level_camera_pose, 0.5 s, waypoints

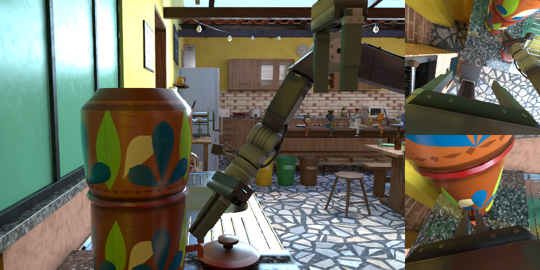R -10 295 736, -60 75 -27, -42 0 91, 15. L 219 -23 580, 0 100 0, 0 0 100, 110. Camera 426, 0 11 99, 100 0 0
R497574434440575473458500591015 L555494395500600500500500600110

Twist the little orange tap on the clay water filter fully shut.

R498574434440575473458500591038
